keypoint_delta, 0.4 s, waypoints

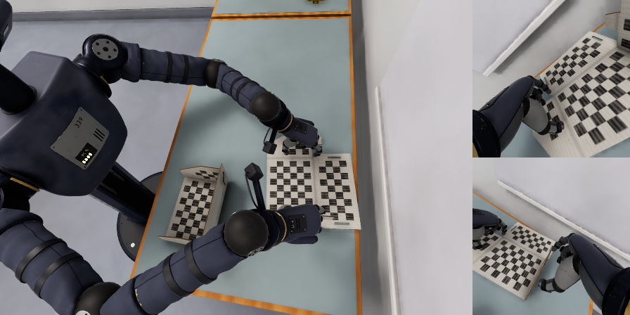R 56 628 179, -1 94 33, 100 0 2, 46, tips 15 5 123, 15 89 124, 6 43 74, -10 41 66, -21 39 60. L 94 731 390, -2 100 0, -99 -2 14, 47, tips 15 -5 124, 15 -89 124, 6 -44 75, -10 -40 66, -21 -39 59. Camera 764, -12 88 47, 99 14 0

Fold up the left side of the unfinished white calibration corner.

R484499536496503489504502495t501500500i500500500m500500500r500500500l500500500 L511508521497499485498500516t500500500i500500500m500500500r500500500l500500500
